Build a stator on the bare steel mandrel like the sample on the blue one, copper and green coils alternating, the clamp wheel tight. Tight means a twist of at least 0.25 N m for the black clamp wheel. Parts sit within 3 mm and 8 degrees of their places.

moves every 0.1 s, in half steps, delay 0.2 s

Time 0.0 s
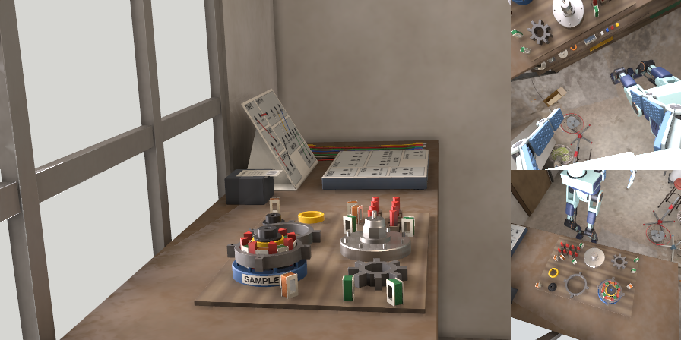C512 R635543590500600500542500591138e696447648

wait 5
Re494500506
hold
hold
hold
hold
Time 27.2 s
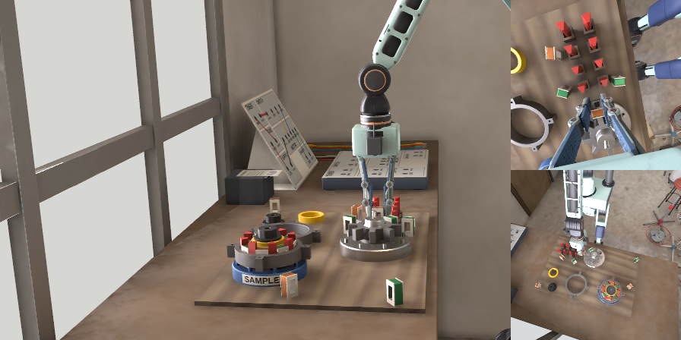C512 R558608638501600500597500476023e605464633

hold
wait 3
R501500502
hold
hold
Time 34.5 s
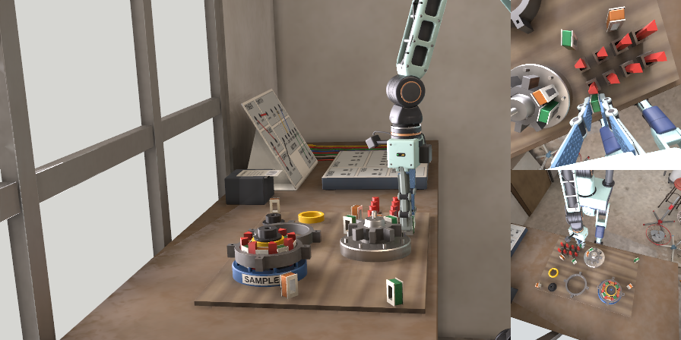C512 R574613642500600500542500591017e608462645

R503434501
R502428499
R500428500
R498428501
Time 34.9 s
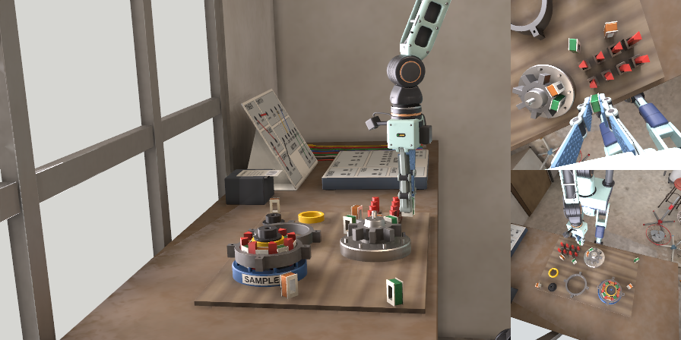C512 R575600642500600500542500591017e623454644

R500430500
R500438500
R499452498
R504468484
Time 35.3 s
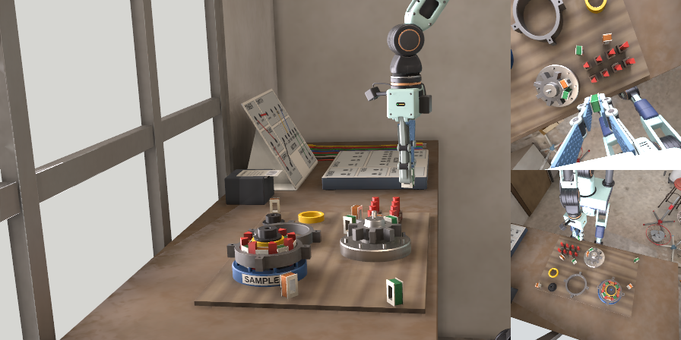C512 R574586642500600500542500591017e633450642

R508484472
R510502472
R507518477
R504532486
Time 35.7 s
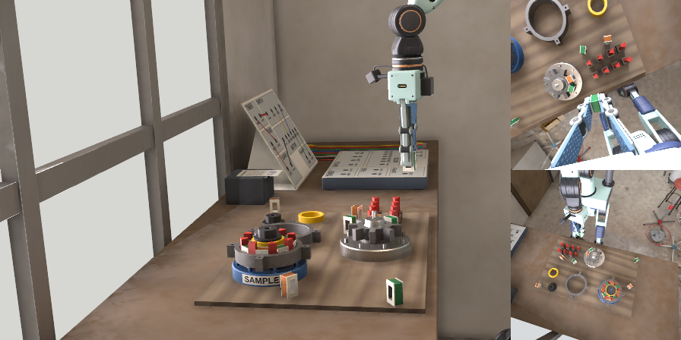C512 R575578639500600500542500591017e640448640

R501544496
R500554500
R498562501
R500564500
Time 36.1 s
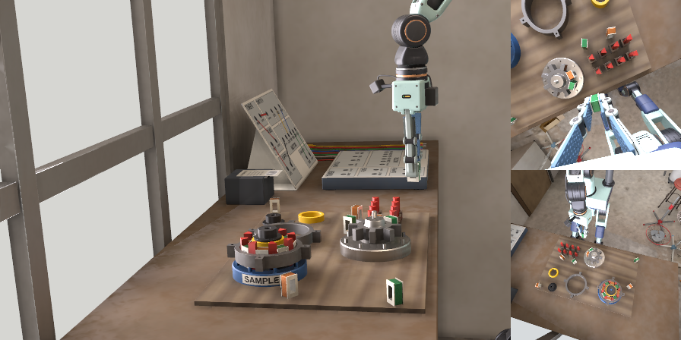C512 R576584635500600500542500591017e635449640

R500564500
R500562500
R502558499
R503548501
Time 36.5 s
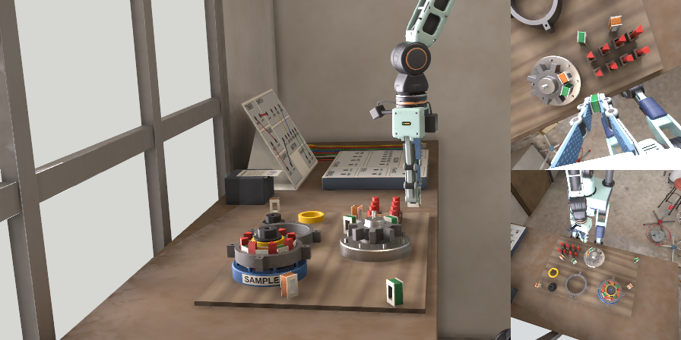C512 R576600635501600500542500591017e619455642

R500538500
R500526500
R500516500
R501506502
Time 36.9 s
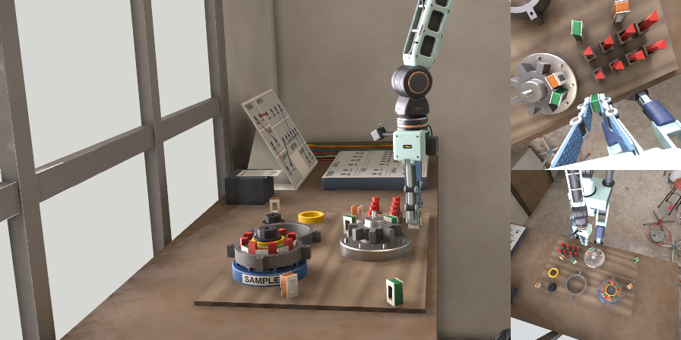C512 R576610635500600500542500591017e612459642

hold
hold
R500500500
hold
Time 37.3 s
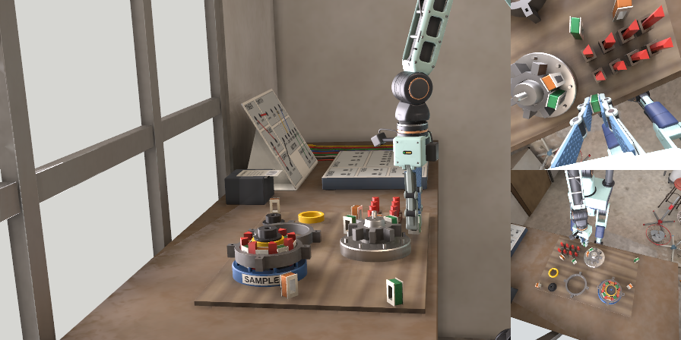C512 R576612636500600500542500591017e610460641

hold
R499502498
R499506498
R500512500
R500514500
R500512500
R500508500
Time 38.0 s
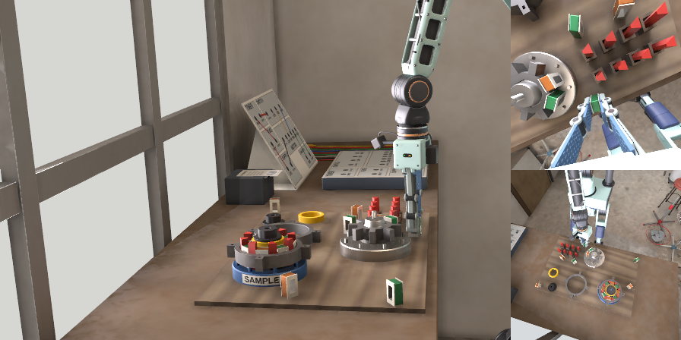C512 R576614635500600500542500591017e608462641

hold
hold
R500500500
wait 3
R500500500500500500514
R500500500500500500508
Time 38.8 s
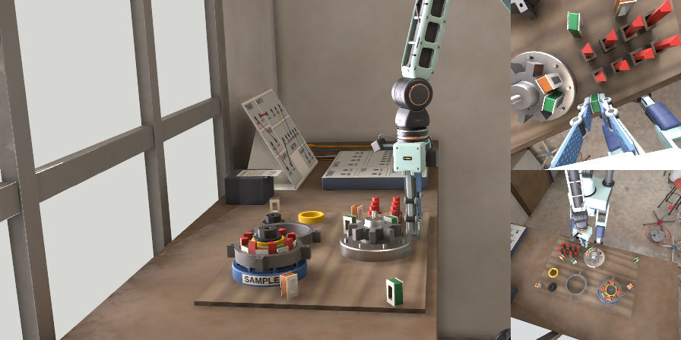C512 R576615635500600500542500591017e607462641

hold
hold
R500492500
R500474500
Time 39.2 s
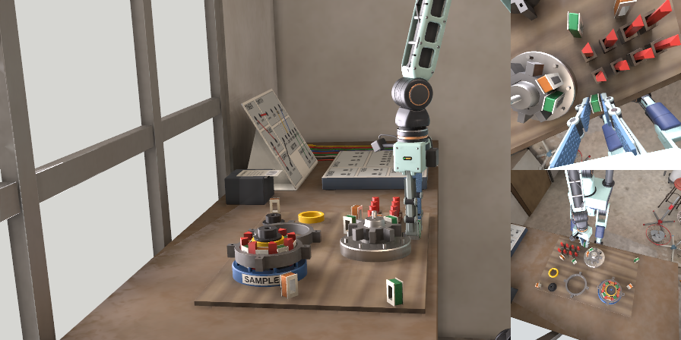C512 R576615635500600500542500591025e607462641

R502456499500504500500
R500444500500512500500
R501450502500528500500
R501472504500550500500
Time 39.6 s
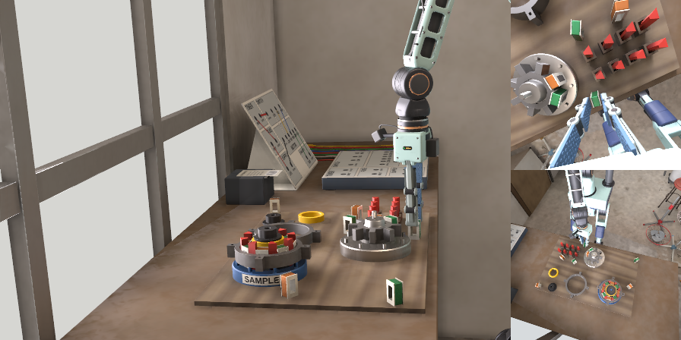C512 R577608635500600500544500590025e612459641

R502492506499572498509
R502500508499590498500
R502502508500602500500
R504500507500606500500
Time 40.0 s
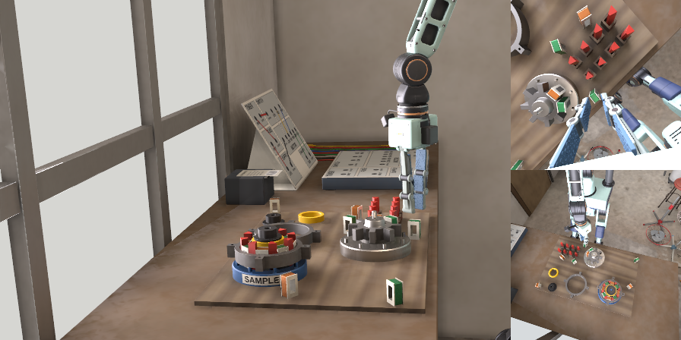C512 R577602636500600500578500563031e619455639

R504500507500602500500
R504502507500590500500
R502504506500574500500
R501506504500550500500
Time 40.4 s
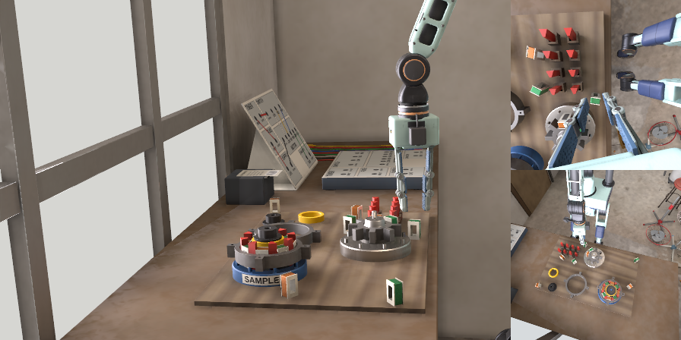C512 R578603638500600499600500490034e619455634

R501506504502526499500
R501504502502510499500
hold
hold
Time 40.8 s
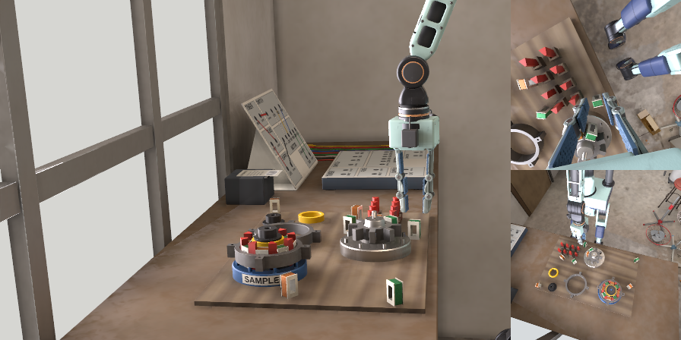C512 R578604638500600500591500458034e618456631

R500514500
R500528500
R500540500
R499544498
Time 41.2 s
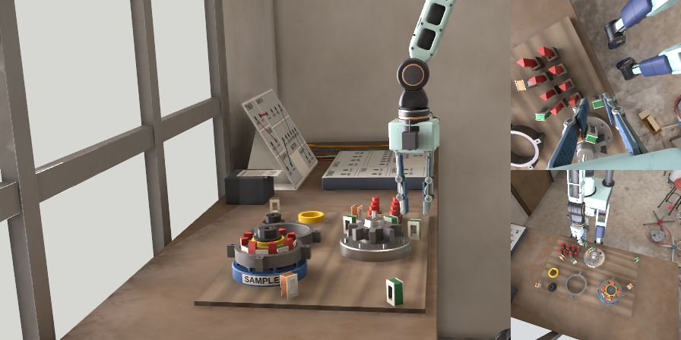C512 R578607638500600500591500458034e615457631

R501536497
R500522500
R501510502
hold
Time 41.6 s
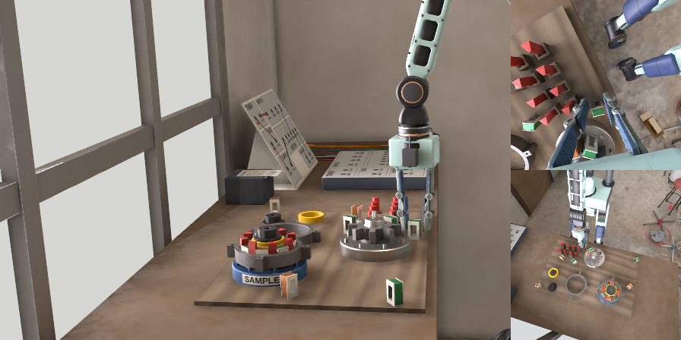C512 R578615638500600500591500458034e608462632

hold
R500500500500500500478
hold
hold
